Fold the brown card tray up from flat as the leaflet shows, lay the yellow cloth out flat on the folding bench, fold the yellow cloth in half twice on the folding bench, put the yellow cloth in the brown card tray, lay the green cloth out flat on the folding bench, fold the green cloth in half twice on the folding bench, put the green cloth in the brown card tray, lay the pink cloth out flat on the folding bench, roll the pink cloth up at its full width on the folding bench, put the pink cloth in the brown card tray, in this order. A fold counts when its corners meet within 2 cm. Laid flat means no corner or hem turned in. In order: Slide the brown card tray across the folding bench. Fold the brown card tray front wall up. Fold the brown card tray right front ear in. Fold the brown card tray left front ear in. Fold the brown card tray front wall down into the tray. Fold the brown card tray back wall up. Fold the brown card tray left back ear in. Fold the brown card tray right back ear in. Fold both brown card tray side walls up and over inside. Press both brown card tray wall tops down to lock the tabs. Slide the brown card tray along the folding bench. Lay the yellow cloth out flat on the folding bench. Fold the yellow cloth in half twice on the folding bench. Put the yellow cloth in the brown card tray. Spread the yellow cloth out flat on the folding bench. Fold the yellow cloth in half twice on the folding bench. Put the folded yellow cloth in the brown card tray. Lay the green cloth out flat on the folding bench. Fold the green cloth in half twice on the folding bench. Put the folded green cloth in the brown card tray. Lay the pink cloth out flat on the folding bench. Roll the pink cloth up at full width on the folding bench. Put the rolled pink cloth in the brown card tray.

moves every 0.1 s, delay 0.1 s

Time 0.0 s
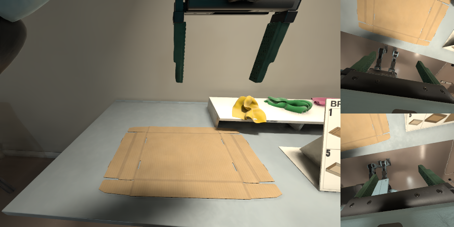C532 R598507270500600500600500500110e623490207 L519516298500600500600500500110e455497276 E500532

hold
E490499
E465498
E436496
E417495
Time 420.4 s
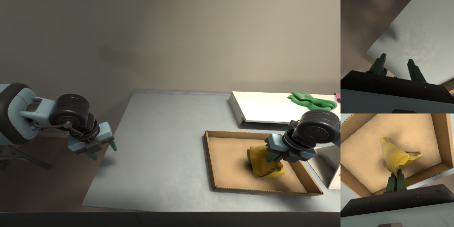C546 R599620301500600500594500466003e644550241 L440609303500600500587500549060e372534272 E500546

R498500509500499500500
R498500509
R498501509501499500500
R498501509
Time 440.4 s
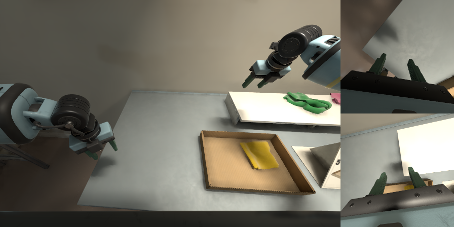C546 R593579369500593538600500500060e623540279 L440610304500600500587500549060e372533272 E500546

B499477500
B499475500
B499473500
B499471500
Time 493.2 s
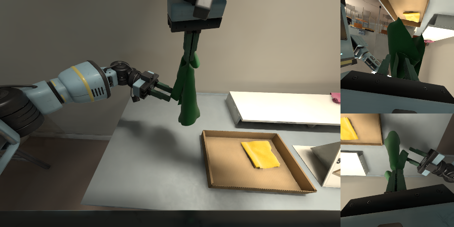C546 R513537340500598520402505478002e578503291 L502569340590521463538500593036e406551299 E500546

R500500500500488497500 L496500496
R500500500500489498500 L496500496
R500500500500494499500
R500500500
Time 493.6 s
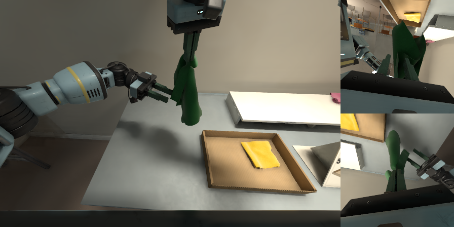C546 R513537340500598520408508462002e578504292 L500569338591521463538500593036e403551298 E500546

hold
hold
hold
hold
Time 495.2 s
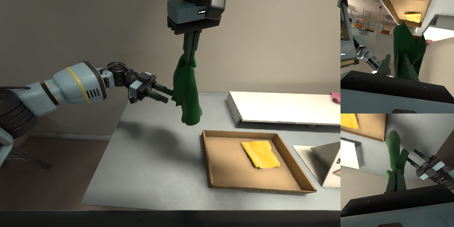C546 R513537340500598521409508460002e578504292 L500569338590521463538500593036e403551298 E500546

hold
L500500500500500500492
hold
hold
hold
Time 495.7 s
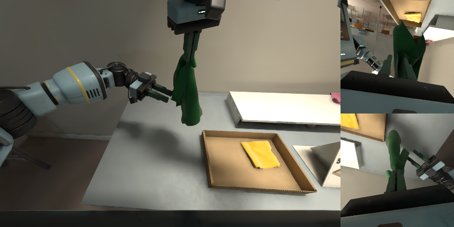C546 R513537340500598521409508460002e578504292 L500569338590521463538500593028e403551298 E500546

L500500500500500500492
hold
hold
hold
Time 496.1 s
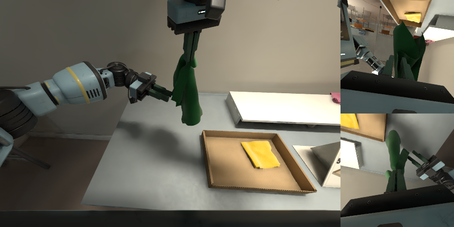C546 R513537340500598521409508460002e578504292 L500569338590521463538500593020e403551298 E500546

L501500499
L505502498
L507503497
L508504497
L508504497500500500503
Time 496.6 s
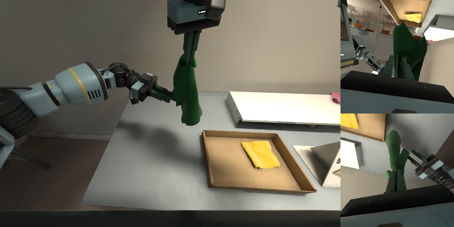C546 R513537340500598521409508460002e578504292 L502570337590521463538500593020e403552298 E500546

L508503496e502498501
L507503496500500500495
L506502497
L505502498
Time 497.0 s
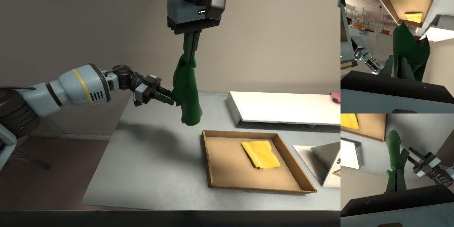C546 R513537340500598520409508460002e578504292 L505571335590521463538500592018e405551298 E500546

hold
hold
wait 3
L500500500500500500495
hold
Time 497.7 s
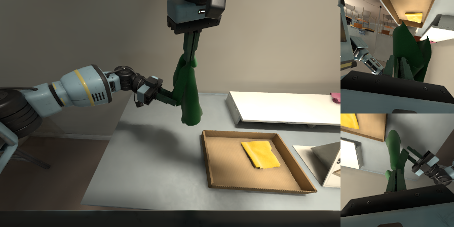C546 R513537340500598521409508460002e578504292 L507572335590521463538500592018e405552298 E500546

hold
hold
L500500500500500500496
hold
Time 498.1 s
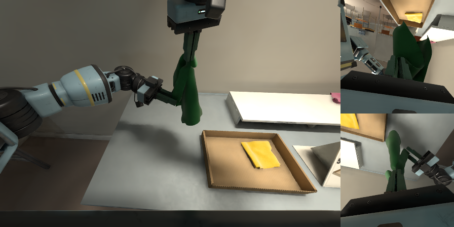C546 R513537340500598521409508460002e578504292 L507572335590521463538500592009e405552298 E500546

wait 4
L500500500500500500503
L500500500500500500503
L500500500500500500503
L500500500500500500496
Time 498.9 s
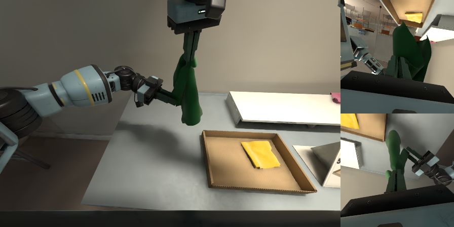C546 R513537340500598521409508460002e578504292 L507572335590521463538500592012e405552298 E500546

hold
L500500500500500500497
hold
L500500500500500500505
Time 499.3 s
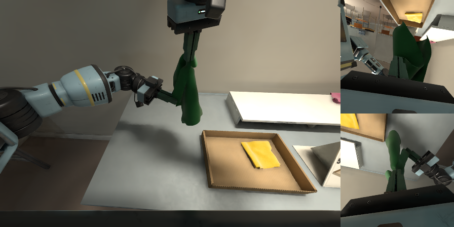C546 R513537340500598521409508460002e578504292 L507572335590521463538500592002e405552298 E500546

hold
L500500500500500500495
hold
hold
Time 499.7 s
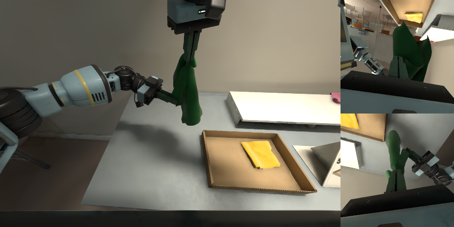C546 R513537340500598521409508460002e578504292 L507572335590521463538500592002e405552298 E500546

hold
hold
hold
hold
R504505500500502500500 L497496501502499504500
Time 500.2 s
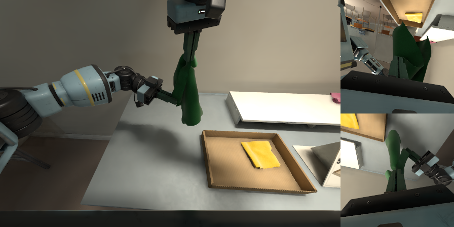C546 R513537340500598521409508460002e578504292 L507572335590521463538500592002e405552298 E500546

R509510500500503500500 L495491501503498508500
R511511500500503501500e513502498 L494488501504499510500
R511511500500503501500 L494488502504499510500
R510511500500503501500 L494488502504499510500
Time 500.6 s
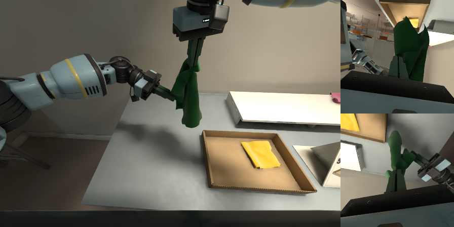C546 R517541340500598521407508464002e582505292 L504568335588533466536500593002e403545298 E500546

R510512500500504501500 L494489502503498510500
R510511500500504500500 L494488502503498510500
R510510500500503500500 L494487502504499510500
R510511500500503501500 L494487501504499511500
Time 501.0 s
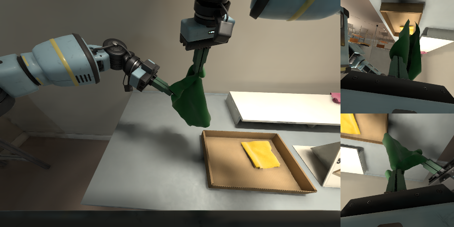C546 R522546340501598521405507470002e588508291 L501562336582549471534501594002e403532297 E500546

R510511500500503501500 L494487502504499510500
R510511500500503501500 L494487502504499510500
R510511500500503501511 L494488502503498510500e505476495
R507507500500504501500 L495491502503498508500e504479495
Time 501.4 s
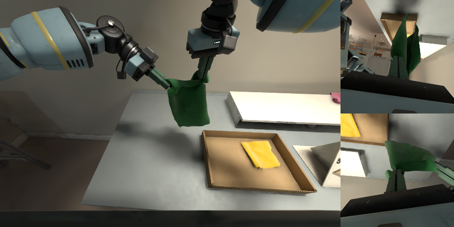C546 R526551340500598521404505474002e592510291 L499557337575562475532500595002e404525295 E500546

R504502500500504500522e502498498 L496493501502499506500
R502500500500503500500 L496495500502499506500
R501497500500503501513 L496492501502498506500
R502502499499504501500 L496496500501498506500
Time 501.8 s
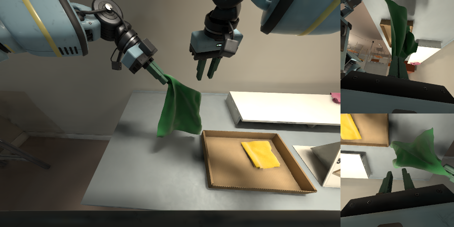C546 R528552340500598521402505479033e594510290 L497554337568570479530500596002e406517293 E500546

R503500500500505501500 L496493501502498506500
R505500499499508504500 L496495502504498508500
R508501498497511508503 L495496502505497510500
R511501498496512509500 L495495501505496511500
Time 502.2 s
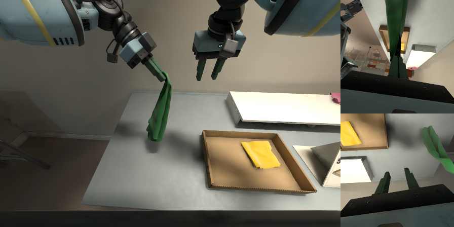C546 R530552339497598519401500489043e596511290 L495551338561578484526499596002e408512292 E500546

R511500499496513509500 L495495501505495512500
R510500499496513509500 L495495502506496512500
R510501498495513509500 L495495502506496511500
R510502498495513509500e516505492 L495495502505496511500
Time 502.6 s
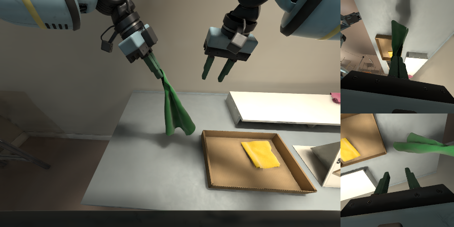C546 R534552339487598515402485510043e603514288 L493549339547588495521495598002e411503288 E500546

R510501499496513509504 L495495501505496512500
R510501499496513509500 L495494501506496512500
R510501499496512509500 L494493502506495511500
R510501499496512509500 L494494502505495511500
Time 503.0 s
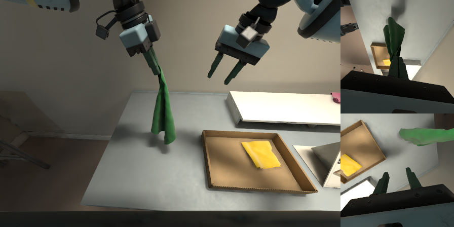C546 R539552338476596512409473530047e609516284 L490546339530595505516490598002e416496285 E500546

R510500500496513509500 L494494502505496511500e510491496
R510500500496513509500 L494494501506496512500e508496499
R509501499496513509503 L494494501506496512500e509496499
R509502498496513509500 L495495501505496511500e511494498
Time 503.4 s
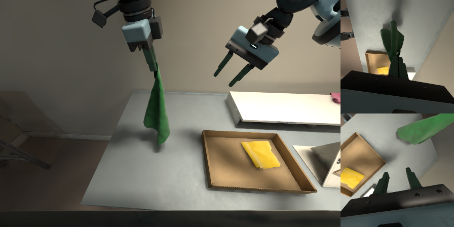C546 R543553338465593512421464550047e616520280 L488544340513598515511484598002e421492283 E500546

R508500499496512509500 L496493501505496510500e511494497
R504507498493509509500 L497497501503497507500
R498513497491505510500
R495513497491504510500
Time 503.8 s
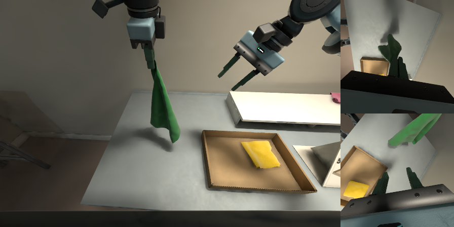C546 R545555337454588510436459565050e622524277 L486542340500598521509480598002e425490282 E500546

R495516496491504510500
R495515496491504510500 L500500499
R496514496490504510500
R496514497490504510500e504511498
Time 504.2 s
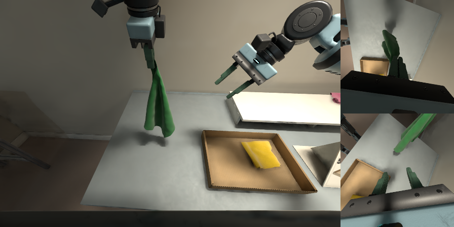C546 R543561335441581502447460574050e624531276 L486542340500598520509480598002e425490282 E500546

R496514497491504510500
R496514496491504510500
R497515496491504510500
R496514496491504511500
